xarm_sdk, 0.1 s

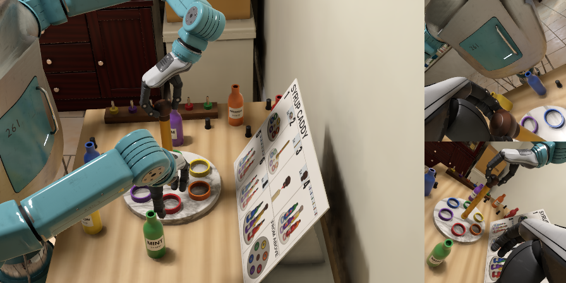R 509 -147 247, 0 0 -100, 11 99 0, 59, tips 15 10 124, 21 84 125, 4 84 125. L 418 115 259, 0 0 -100, 80 60 0, 32, tips 15 -21 124, 24 -70 126, 7 -66 126. Base. Camera 789 -874 1026, -20 74 -64, 97 23 -4
right.set_servo_cartesian([508.7, -146.6, 247.1, 179.8, 0.0, 173.5])
right.set_gripper_position(525)
right.move_thumb(15.3, 9.6, 124.1)
right.move_index(21.1, 83.7, 125.4)
right.move_middle(4.1, 84.1, 125.1)
left.set_servo_cartesian([417.8, 114.5, 258.8, -180.0, 0.3, 126.6])
left.set_gripper_position(283)
left.move_thumb(14.7, -20.8, 124.1)
left.move_index(23.6, -69.5, 125.8)
left.move_middle(6.7, -66.0, 126.1)
base.move(0.0, 0.0, 0.0)

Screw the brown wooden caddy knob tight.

right.set_servo_cartesian([509.8, -145.5, 246.5, 179.9, -0.1, 173.5])
right.set_gripper_position(529)
right.move_thumb(15.1, 10.1, 124.1)
right.move_index(21.0, 83.9, 125.4)
right.move_middle(4.1, 83.9, 125.1)
left.set_servo_cartesian([420.5, 119.3, 257.8, -180.1, -0.1, 126.7])
left.set_gripper_position(154)
left.move_thumb(15.2, -28.8, 122.6)
left.move_index(22.3, -58.9, 122.8)
left.move_middle(6.2, -57.0, 123.1)
base.move(0.1, 0.0, 0.0)
